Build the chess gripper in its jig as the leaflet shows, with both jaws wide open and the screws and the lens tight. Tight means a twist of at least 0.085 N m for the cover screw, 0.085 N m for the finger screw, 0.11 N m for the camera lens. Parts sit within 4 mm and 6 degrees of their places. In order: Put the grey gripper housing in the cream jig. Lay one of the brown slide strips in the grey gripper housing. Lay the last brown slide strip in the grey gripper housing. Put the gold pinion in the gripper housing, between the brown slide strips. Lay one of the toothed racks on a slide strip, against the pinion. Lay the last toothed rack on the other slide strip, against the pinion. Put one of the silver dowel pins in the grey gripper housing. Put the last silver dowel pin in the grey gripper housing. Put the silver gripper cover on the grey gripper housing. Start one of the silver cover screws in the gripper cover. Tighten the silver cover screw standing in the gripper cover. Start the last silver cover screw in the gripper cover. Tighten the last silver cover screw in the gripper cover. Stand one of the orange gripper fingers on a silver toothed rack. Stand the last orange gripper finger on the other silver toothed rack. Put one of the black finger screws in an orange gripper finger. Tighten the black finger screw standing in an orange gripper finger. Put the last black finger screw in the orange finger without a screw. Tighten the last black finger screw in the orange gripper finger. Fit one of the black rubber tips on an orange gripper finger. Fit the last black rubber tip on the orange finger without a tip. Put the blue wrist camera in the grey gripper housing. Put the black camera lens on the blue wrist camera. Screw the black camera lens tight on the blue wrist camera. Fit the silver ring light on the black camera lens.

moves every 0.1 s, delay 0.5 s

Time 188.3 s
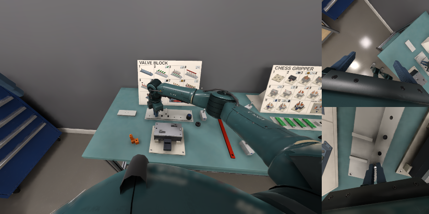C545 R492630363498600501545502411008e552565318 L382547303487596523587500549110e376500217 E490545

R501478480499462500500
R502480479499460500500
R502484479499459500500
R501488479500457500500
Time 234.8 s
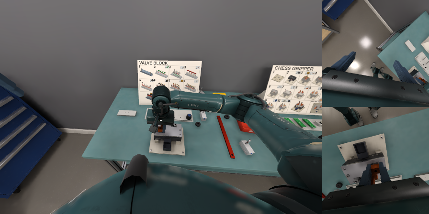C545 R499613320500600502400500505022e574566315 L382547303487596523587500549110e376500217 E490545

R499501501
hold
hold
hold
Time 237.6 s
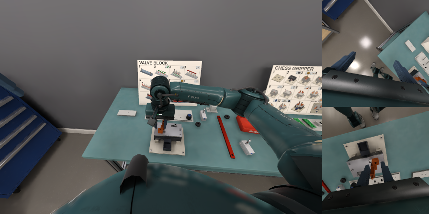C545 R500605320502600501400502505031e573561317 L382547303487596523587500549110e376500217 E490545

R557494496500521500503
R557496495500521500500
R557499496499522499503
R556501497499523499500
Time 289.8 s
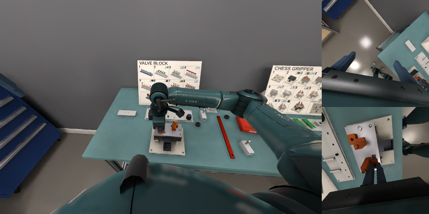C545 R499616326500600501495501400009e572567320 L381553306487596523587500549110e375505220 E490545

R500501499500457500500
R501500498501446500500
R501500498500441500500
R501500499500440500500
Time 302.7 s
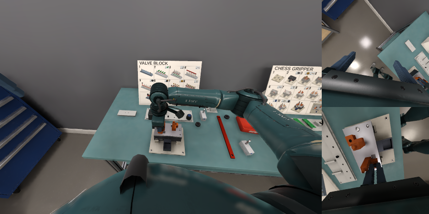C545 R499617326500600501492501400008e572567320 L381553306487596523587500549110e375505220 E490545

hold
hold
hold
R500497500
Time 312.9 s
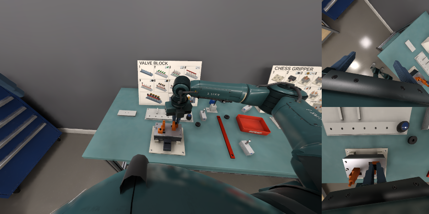C545 R516615337499600499599502514009e590559315 L381553306487596523587500549110e375505220 E490545

R501500498500557500500
R501500498500555500500
R500500498500545500500
R500500499500531500514
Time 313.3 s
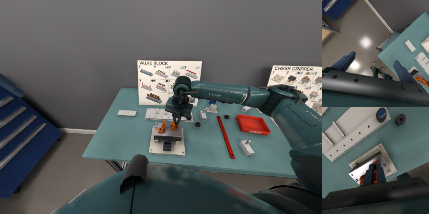C545 R518616338498600500592502462009e590561315 L381553306487596523587500549110e375505220 E490545

R500500500500506500506
R500501501501481500500
R500501502500459500500
R499500502500446500500
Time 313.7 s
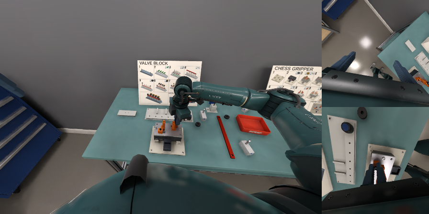C545 R520616336499600501525502403009e591563314 L381553306487596523587500549110e375505220 E490545

R498499502500441500500
R498500502500440500500
R498500502500441500500
R498500501500442500500
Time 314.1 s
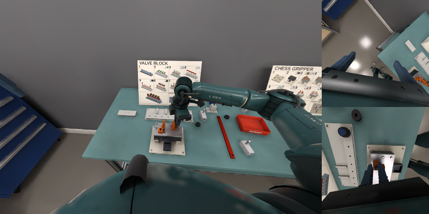C545 R520616336499600502529502404015e591564313 L381553306487596523587500549110e375505220 E490545

R498500500500452500500
R499499500500468500485
R500500499500494500500
R501501499500519500500
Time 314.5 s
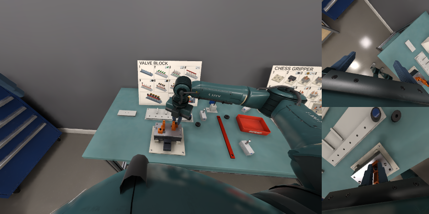C545 R518616338498600500592502460015e591561314 L381553306487596523587500549110e375505220 E490545

R502501499500540500500
R502501499500553500500
R502501499500559500500e500503499
R502501498500561500500
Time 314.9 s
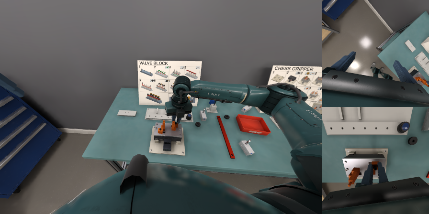C545 R516616337498600499598502519011e590560315 L381553306487596523587500549110e375505220 E490545

R501501498500560500500
R501501497500558501500
R500501498500548501500
R500501498500532500514
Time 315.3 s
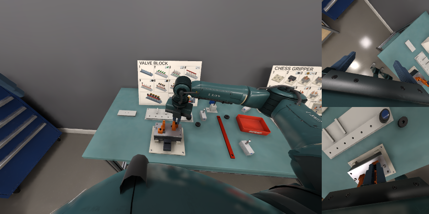C545 R518616337498600501590502457008e591561314 L381553306487596523587500549110e375505220 E490545

R500501500500506500507
R500501501500481500500
R500500502500460500500
R499499503500446500500
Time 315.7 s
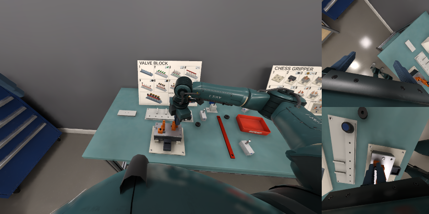C545 R520616336499600502534502406008e591563314 L381553306487596523587500549110e375505220 E490545

R499499503500441500500
R498500502500441500500
R498500501500440500500
R498500500500442499500
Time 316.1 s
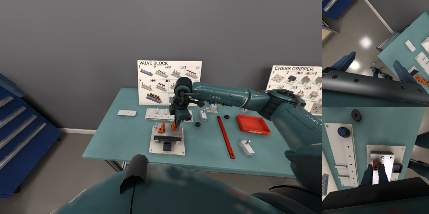C545 R520616336499600502529502404015e591564313 L381553306487596523587500549110e375505220 E490545

R498500500500453499500
R498500500500468500485
R499500500500494500500
R501500500500519500500
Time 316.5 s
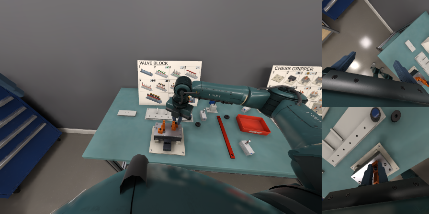C545 R518616338498600500592502460015e591561314 L381553306487596523587500549110e375505220 E490545

R502499500500540500500
R503499500500554500500
R502499499500559500500
R502500499500559500500e503502498
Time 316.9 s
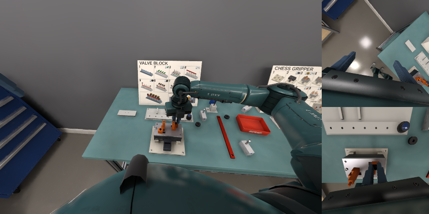C545 R516616337499600499598501519009e590560315 L381553306487596523587500549110e375505220 E490545

R502500498500560501500
R501499498501558501500
R501500498500548500500
R500500499500534500500
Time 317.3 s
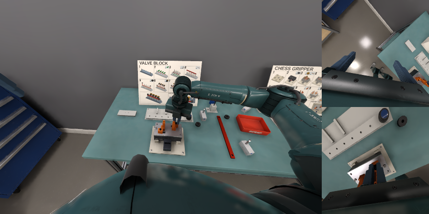C545 R518616337498600500590501457009e590561315 L381553306487596523587500549110e375505220 E490545

R500499500500518500500
R500499500500506500500
hold
R500500500501500500500
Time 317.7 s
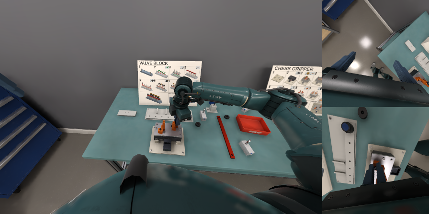C545 R520616336498600501535502406009e591563313 L381553306487596523587500549110e375505220 E490545

hold
hold
R500500501500488500515
R500500502500473500506
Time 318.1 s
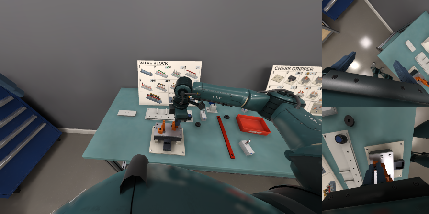C545 R521616335499600501503501400009e591564313 L381553306487596523587500549110e375505220 E490545

R499499503500458500500
R499499503500447500500
R498500502500442500500
R498501501500440500500
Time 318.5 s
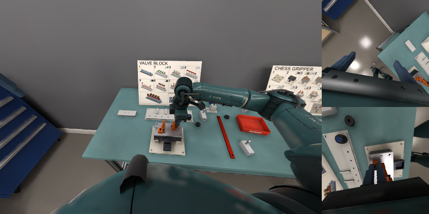C545 R521616335499600502505502400009e591564313 L381553306487596523587500549110e375505220 E490545

R497500501500439500500
R497500501500442499500
R497500501500452500500
R499500500500468500485
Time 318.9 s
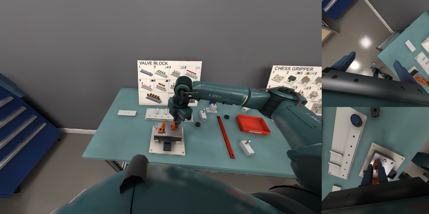C545 R520616337498600501557502418015e591562314 L381553306487596523587500549110e375505220 E490545

R501500500500494500500
R501500500500519500500
R502500499500540500500
R503500499500553500500
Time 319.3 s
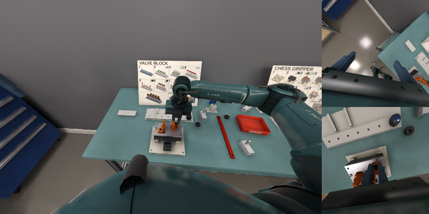C545 R517616338499600500600501500015e590560315 L381553306487596523587500549110e375505220 E490545

R503501498500559500500
R502501498500560500500
R501500498500560500500
R501500498500558500500
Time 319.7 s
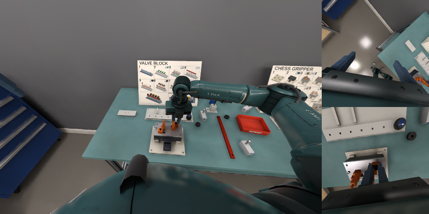C545 R517616338498600499600502505015e590560315 L381553306487596523587500549110e375505220 E490545

R500501498500547500500e501502499
R500500499500532500515
R500500500500506500507
R500501501500481500500
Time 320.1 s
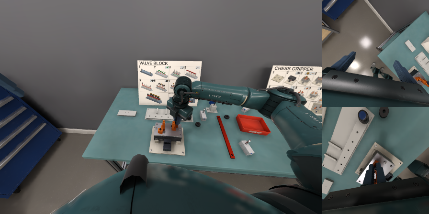C545 R519616337498600501571502430008e591562314 L381553306487596523587500549110e375505220 E490545

R499500502500460500500
R499500502500447500500
R498500502500441500500
R498500502500440500500
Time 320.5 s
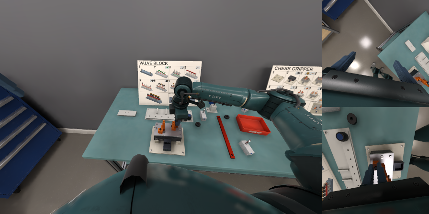C545 R521616336499600501510501400011e591564314 L381553306487596523587500549110e375505220 E490545

R498499501500439500500
R498500500500441500500
R498500500500452500500
R499500500500468500485
